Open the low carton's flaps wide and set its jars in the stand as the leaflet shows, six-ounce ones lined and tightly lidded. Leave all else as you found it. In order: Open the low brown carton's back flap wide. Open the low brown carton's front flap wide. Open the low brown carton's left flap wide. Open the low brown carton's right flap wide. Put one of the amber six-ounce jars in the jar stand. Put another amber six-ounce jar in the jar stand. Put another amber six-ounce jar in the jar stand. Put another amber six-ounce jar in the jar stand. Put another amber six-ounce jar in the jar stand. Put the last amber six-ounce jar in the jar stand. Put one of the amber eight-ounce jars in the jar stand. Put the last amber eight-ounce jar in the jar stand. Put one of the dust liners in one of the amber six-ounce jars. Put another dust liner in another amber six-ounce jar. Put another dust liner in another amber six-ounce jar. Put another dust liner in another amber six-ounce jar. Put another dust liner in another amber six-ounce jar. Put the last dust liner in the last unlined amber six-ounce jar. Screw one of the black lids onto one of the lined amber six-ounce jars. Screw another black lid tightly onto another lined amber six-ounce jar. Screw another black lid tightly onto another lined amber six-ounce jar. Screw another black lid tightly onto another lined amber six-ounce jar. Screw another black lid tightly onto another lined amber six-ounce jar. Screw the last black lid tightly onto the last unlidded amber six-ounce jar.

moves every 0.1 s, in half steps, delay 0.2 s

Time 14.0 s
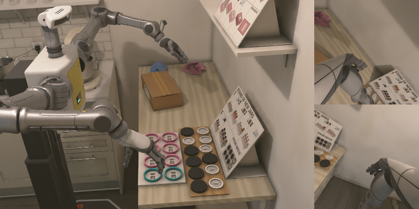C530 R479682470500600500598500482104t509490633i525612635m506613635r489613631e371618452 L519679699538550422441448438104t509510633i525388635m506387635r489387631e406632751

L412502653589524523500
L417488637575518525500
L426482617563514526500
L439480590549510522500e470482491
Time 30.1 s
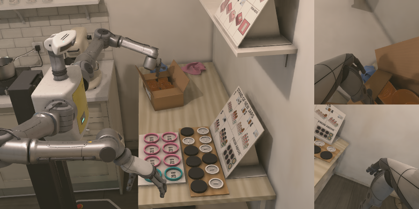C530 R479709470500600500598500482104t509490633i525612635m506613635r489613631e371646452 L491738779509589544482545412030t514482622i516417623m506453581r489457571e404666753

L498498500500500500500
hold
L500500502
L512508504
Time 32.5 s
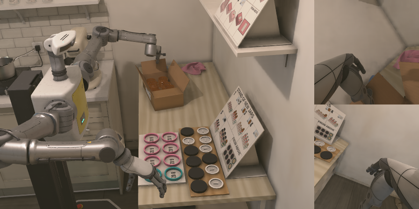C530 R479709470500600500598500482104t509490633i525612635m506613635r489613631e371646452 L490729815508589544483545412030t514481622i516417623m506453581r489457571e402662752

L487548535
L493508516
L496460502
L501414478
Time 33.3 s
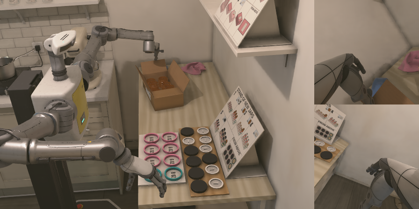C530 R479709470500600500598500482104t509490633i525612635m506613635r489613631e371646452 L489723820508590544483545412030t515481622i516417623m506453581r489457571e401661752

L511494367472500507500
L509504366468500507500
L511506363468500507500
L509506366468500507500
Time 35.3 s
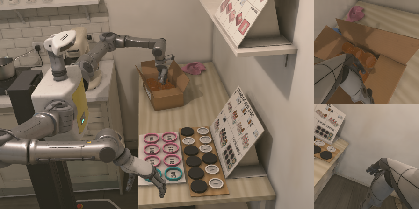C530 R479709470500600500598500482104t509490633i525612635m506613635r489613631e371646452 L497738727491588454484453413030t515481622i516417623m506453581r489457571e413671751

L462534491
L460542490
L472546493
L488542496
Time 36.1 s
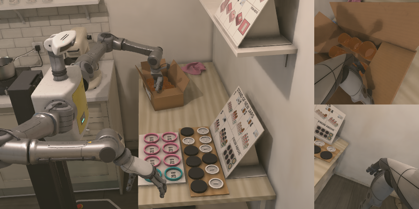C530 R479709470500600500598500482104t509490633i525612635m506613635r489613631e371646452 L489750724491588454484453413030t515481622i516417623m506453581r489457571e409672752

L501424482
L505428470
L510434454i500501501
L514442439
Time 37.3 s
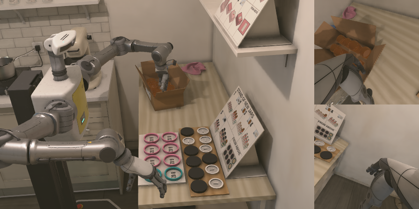C530 R479709470500600500598500482104t509490633i525612635m506613635r489613631e371646452 L499733686491588454484453413029t515481622i516418624m506453581r489457571e434680744

L501504482500500498500i500499500
L498460498
L493418522
L490398546502504498500
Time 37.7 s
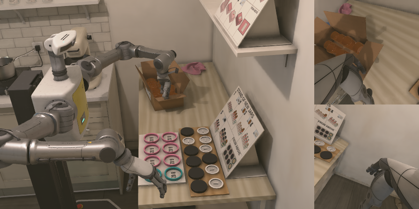C530 R479709470500600500598500482104t509490633i525612635m506613635r489613631e371646452 L500737681491588454484453413029t515481622i516418623m506453581r489457571e438683742

L491414580510514496500
L496442608520526491500
L503470624528534487500
L505486626531540483500
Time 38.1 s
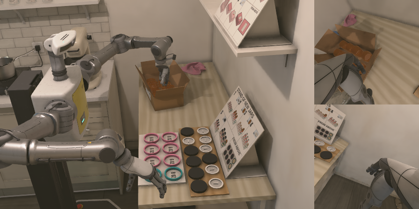C530 R479709470500600500598500482104t509490633i525612635m506613635r489613631e370646452 L499720693491591459477458412029t515481622i516418623m506453581r489457571e432673745

L504494612537546481500
L501496590541548478500
L498496562535542481500
L498498540525532485500
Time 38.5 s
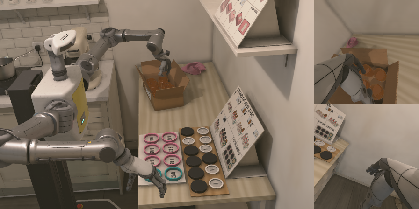C530 R479709470500600500598500482104t509490633i525612635m506613635r489613631e371646452 L500717720494599488443487419029t515481622i516417623m506453581r489457571e413662750

L499500520514518491500
hold
hold
hold
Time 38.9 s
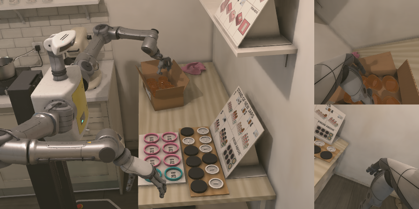C530 R479709470500600500598500482104t509490633i525612635m506613635r489613631e371646452 L500717726500600500431500427029t515481622i516417623m506453581r489457571e407658751

hold
hold
Lt500501501i500499502
Lt499505506i499492508
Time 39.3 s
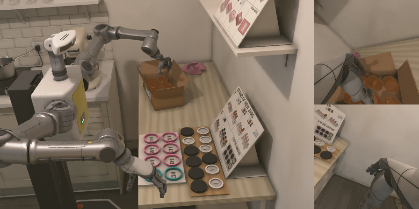C530 R479709470500600500598500482104t509490633i525612635m506613635r489613631e371646452 L500717726500600500431500427029t515481622i516417623m506453581r489457571e407658751

Lt497515511i499482511
Lt495524510i500476508
Lt496521504i501481502
hold
Lt499506499
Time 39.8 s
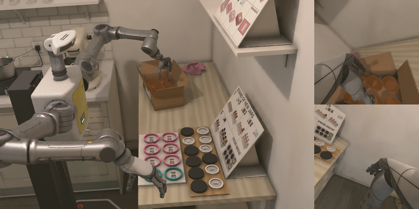C530 R479709470500600500598500482104t509490633i525612635m506613635r489613631e371646452 L500717726500600500431500427055t511497634i515397635m506453581r489457571e407658751

hold
hold
L506518500498496498500t500497501i500503501
L516540497498490496500t501493501i500509502
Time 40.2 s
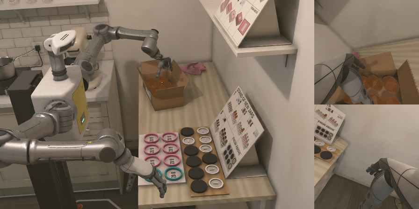C530 R479709470500600500598500482104t509490633i525612635m506613635r489613631e371646452 L500717726500600500431500427074t509510633i516388634m506453581r489457571e407658751

L524562497496486492500t501490500i500509501
L530574495496484490500t502490500i500506500
L532580493494482492500t501497500i500504500
L530578493494482492500t501497500i500504500
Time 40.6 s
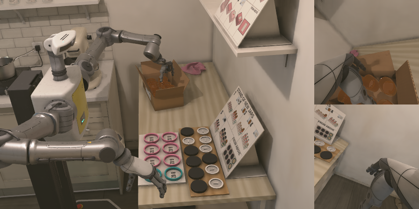C530 R479709470500600500598500482104t509490633i525612635m506613635r489613631e371646452 L505729726504600498438501421058t510500634i516398635m506453581r489457571e412665751

L524566495496484492500t500496500i500505500m500500499
L518552495498488492500t501485500i501514501m500500497r500499498
L510528498t500499500i500501500m501500500r500499500
Li500496500m500500501
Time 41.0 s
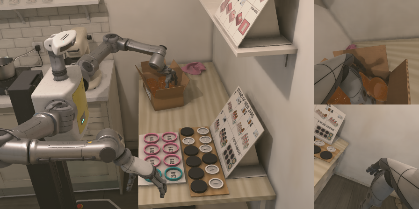C530 R479709470500600500598500482104t509490633i525612635m506613635r489613631e371646452 L511743724509599495447500415047t511493634i517406636m506453579r489457571e419675750

L498498500r500500501
hold
L498502500t500501500
L498516500t500501500
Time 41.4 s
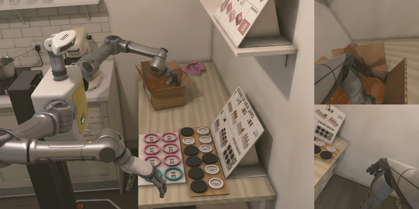C530 R479709470500600500598500482104t509490633i525612635m506613635r489613631e371646452 L512744724510599495448501415051t511495634i516402636m506453580r489456571e420676750

L498534500
L498546500
L498548500
L498544500
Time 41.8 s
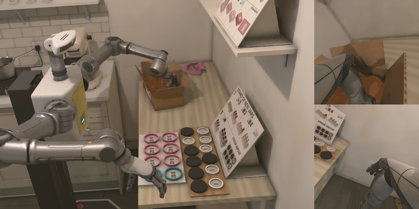C530 R479709470500600500598500482104t509490633i525612635m506613635r489613631e371646452 L512750724510599495448501415052t511496634i517402636m506453580r489456571e421679749

L498538500
L498522500
hold
hold
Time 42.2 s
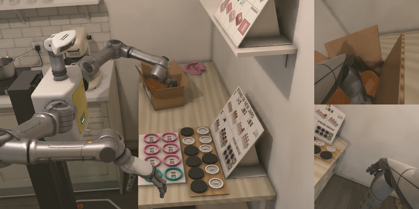C530 R479709470500600500598500482104t509490633i525612635m506613635r489613631e371646452 L512758724510599495448501415052t511496634i517402636m506453580r489456571e422683749

hold
Lt501497500i500502500
L498500500t501494500i500506500
Lt502491500i500509500
Lt501496500i500510500
Lt499500500i500499500
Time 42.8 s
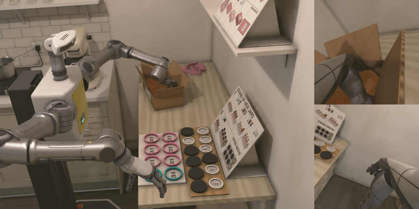C530 R479709470500600500598500482104t509490633i525612635m506613635r489613631e371646452 L512758724510599495448501415045t512491634i517407636m506453580r489456571e422683749

Lt501486499i501512499m500500498r500500498
Lt502470496i502526497m500500496r500500497
Lt503462493i503536493r500500497
L498484500t503463493m500500497r500500497
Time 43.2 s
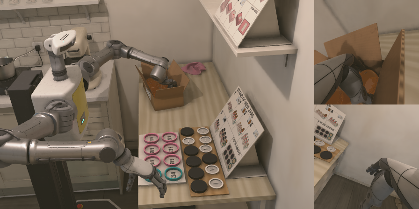C530 R479709470500600500598500482104t509490633i525612635m506613635r489613631e371646452 L512759724510599495448501415042t512489634i517409636m506453578r489456569e422683749

L498460500t503461492i503538492m500500497r500500497
L498432502t503462491m500500497r500500497
L498408500t503462491m500500497r500499497
L498392498t503462491m500500497r500499497
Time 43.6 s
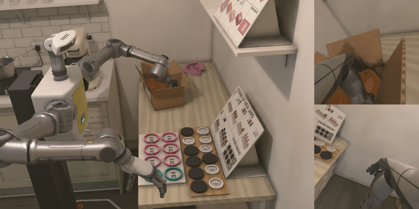C530 R479709470500600500598500482104t509490633i525612635m506613635r489613631e371646452 L512751724510599495448501415041t512488634i516409636m506453574r489456566e421679749

L498384492t503462492m501500497r500499497
L497382480t503462492m501500497r500499497
L495378462t503462491m500500497
L492392434t503462491m500499498r500499498
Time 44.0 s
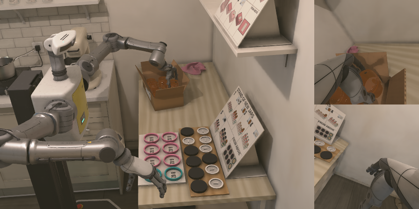C530 R479709470500600500598500482104t509490633i525612635m506613635r489613631e371646452 L512729722511599495448501415041t512488634i516409636m507453570r489455562e419670750

L488420404t503462491
L487452380500498502500t503462491m500499499
L485480366t503462491e596512456
L485498360t502462491e600492446
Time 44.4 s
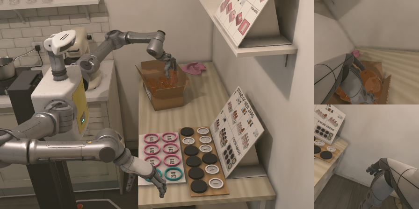C530 R479709470500600500598500482104t509490633i525612635m506613635r489613631e371646452 L510711705511599495448501414041t512488634i516409636m507452568r489454560e429668746

L485508358t502462491e600468436
L483516361t502462491e601458422
L483526363t502462491e601454408
L483536365t502462491e596452398
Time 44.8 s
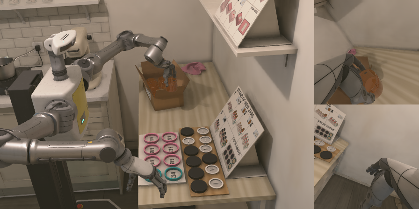C530 R479709470500600500598500482104t509490633i525612635m506613635r489613631e371646452 L508712680511599495449501414041t512488634i516409636m507451568r489454560e444665737

L483538367t502462491e592450382
L483538369t502462491e583448373
L483536369498498500500t502462491e573442361
L483544381t502462491e561462362
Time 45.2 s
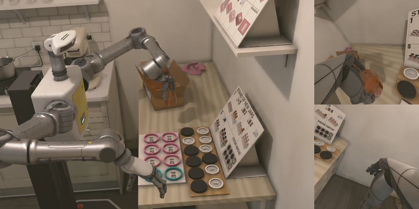C530 R479709470500600500598500482104t509490633i525612635m506613635r489613631e371646452 L505721648510599496449502414041t512488634i516409636m507451568r489454560e468653710

L486558398t502462491e549484374
L489576430t502462491e538518406
L495586466t502462491
L496586492t502462491
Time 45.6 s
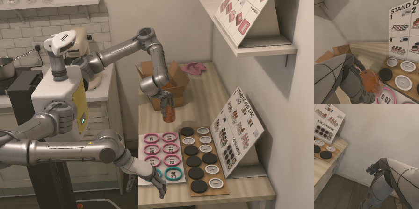C530 R479709470500600500598500482104t509490633i525612635m506613635r489613631e371646452 L502733626511599496450502413041t512488634i516409636m507451568r489454560e479649684

L498572502t502462491
L498548502t501462491
L498522502t501462491
Lt501462491
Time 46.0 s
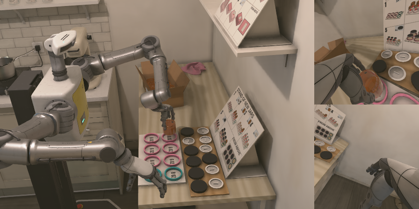C530 R479709470500600500598500482104t509490633i525612635m506613635r489613631e370646452 L503748625510599495450501413041t512488634i516409636m507451568r489454560e483659680

Lt501462491
Lt501462491
Lt501462491
Lt501462491
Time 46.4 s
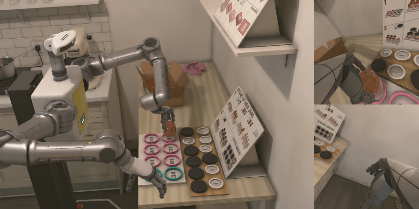C530 R479709470500600500598500482104t509490633i525612635m506613635r489613631e370646452 L502749625510599495450501414041t512488634i516409636m507451568r489454560e483659680

L498500504t501462491
Lt501462491
Lt501462491
Lt501462491i504539491
Lt501462491
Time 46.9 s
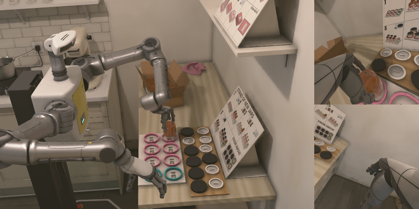C530 R479709470500600500598500482104t509490633i525612635m506613635r489613631e370646452 L502749626510599495450501414041t512488634i516409636m507451568r489454560e483659680

L498500502t501462491
L496508502500500502500t500462491
L496518502498500504500t501462491
L496524502t501462491
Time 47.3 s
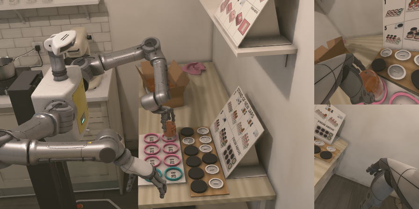C530 R479709470500600500598500482104t509490633i525612635m506613635r489613631e370646452 L502750626510599495450501414041t512488634i517409636m507451568r489454560e483660680

L498524502t501462491
L498524502t501462491
L498522502t501462491
L498512502t501462491
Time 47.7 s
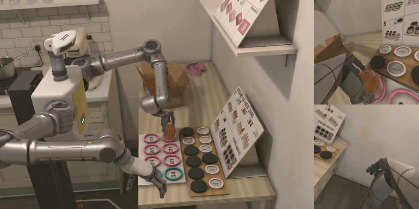C530 R479709470500600500598500482104t509490633i525612635m506613635r489613631e370646452 L502755626508599494450499414041t512488634i517409636m507451568r489454560e483664680

Lt501462491
Lt501462491
Lt501462491
Lt500471495i502529495
Lt500490499i501510499
Lt500501500i500499500
hold
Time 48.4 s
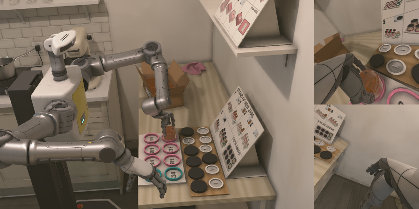C530 R479709470500600500598500482104t509490633i525612635m506613635r489613631e371646452 L502757626509599494450500414043t512489634i518409635m507451568r489454560e484665680

L498500502
Lt500499500i500499500
Lt500502500i500498500
Lt499507500i500493500m500501504r500501503
Lt499508500i499493500m500502507r500501506
Lt499504500i499497500m500502508r500501506
L498494502m500500507r500501506
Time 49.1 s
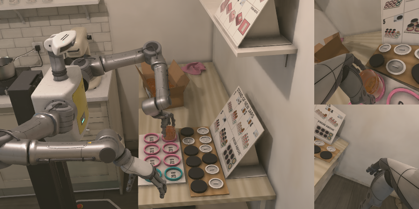C530 R479709470500600500598500482104t509490633i525612635m506613635r489613631e370646452 L502757626509599494450499414052t511495634i517402636m507452570r489454562e484665680

L498474502m500500505r500501505
L498448508r500501504
L495428538498500502500m500500502
L491422572498500506500
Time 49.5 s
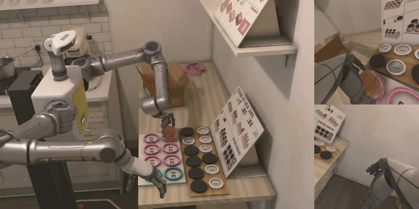C530 R479709470500600500598500482104t509490633i525612635m506613635r489613631e370646452 L502755626509599494450499414054t511497634i516401635m507453578r489456569e483664680

L488424603496500508500r500500501
L486432619496500508500
L485436625496498508500
L485436627496498508500
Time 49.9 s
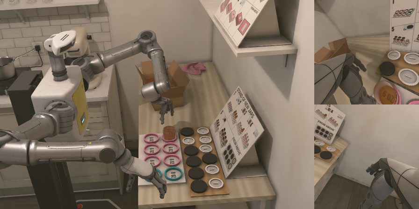C530 R479709470500600500598500482104t509490633i525612635m506613635r489613631e370646452 L500738641505600492450496414054t511497634i516401635m507453580r489456571e471650703

L487438627496498510500e392464612
L487444629496500510500e384472602
L485458633496500508500e381488593
L485472639496498508500e381502583
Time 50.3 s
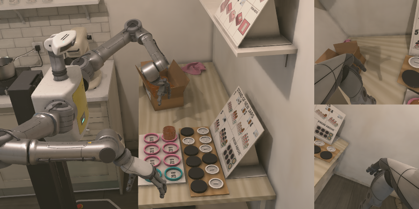C530 R479709470500600500598500482104t509490633i525612635m506613635r489613631e370646452 L497726667499599489451490414054t511497634i516401635m507453580r489456571e449642727

L485486641496498510500e387510570
L485498639496498508500e394514556
L485518635496500508500
L487540623496500506500
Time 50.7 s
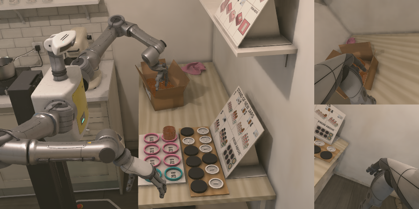C530 R479709470500600500598500482104t509490633i525612635m506613635r489613631e371646452 L494720695493599485452484414054t511497634i516401635m507453580r489456571e424644742

L489574592498498504500
L492598558500498502500
L497594528
L498570508
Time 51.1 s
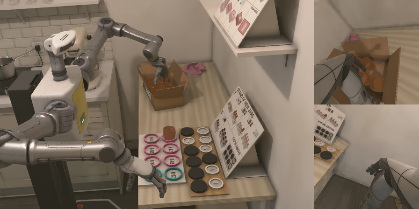C530 R479709470500600500598500482104t509490633i525612635m506613635r489613631e371646452 L492729716489598482453479414054t511497634i516401635m507453580r489456571e414647746

L498536498
L496512498
hold
hold
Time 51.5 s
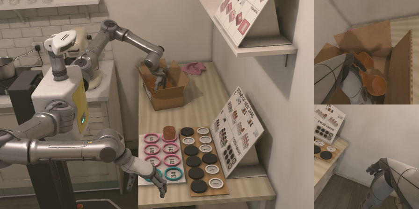C530 R479709470500600500598500482104t509490633i525612635m506613635r489613631e371646452 L491744720488598483454479414054t511497634i516401635m507453580r489456571e417651747

hold
hold
L500498498
L500498496
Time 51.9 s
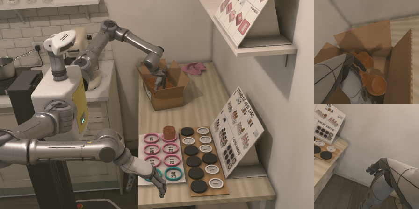C530 R479709470500600500598500482104t509490633i525612635m506613635r489613631e371646452 L491744720488598483454479414054t511497634i516401635m507453580r489456571e417651747

hold
hold
hold
L498518500
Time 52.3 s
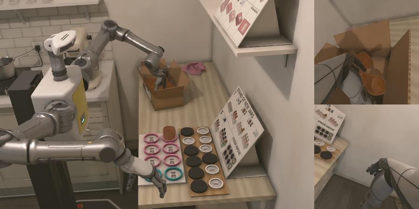C530 R479709470500600500598500482104t509490633i525612635m506613635r489613631e371646452 L491744719488598483454479414054t511497634i516401635m507453580r489456571e418651746

L496536500e520506495
L496548500e524508495
L498548500
L498546500
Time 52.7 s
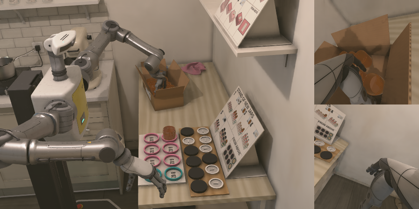C530 R479709470500600500598500482104t509490633i525612635m506613635r489613631e371646452 L491750719488598483454479414054t511497634i516401635m507453580r489456571e421652746

L496540502
L496524500
hold
L498498500
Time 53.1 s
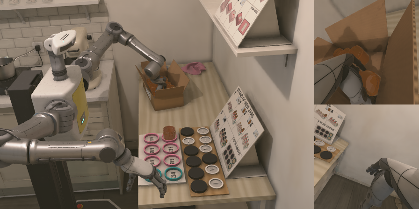C530 R479709470500600500598500482104t509490633i525612635m506613635r489613631e371646452 L491759719488598483454479414054t511497634i516401635m507453580r489456571e424655745

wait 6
Lt501497500i500503500
Lt501493500i500507500
Lt502491500i500509500
Lt501495500i500504500
